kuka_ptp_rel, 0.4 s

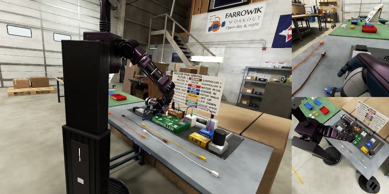R joints 21 47 -50 69 114 -68 -57, 334 -196 59, -55 34 -77, 53 85 0, 15, tips 13 20 104, 13 59 105, 5 36 62, -9 34 55, -18 32 50. Torso joints 882. Base. Camera -684 -568 463, 91 34 -24, 37 -93 8

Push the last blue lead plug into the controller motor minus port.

PTP_REL {A1 -0.82, A2 -5.33, A3 0.12, A4 -9.32, A5 -0.80, A6 -0.21, A7 -6.51}
GRIP(15.1)
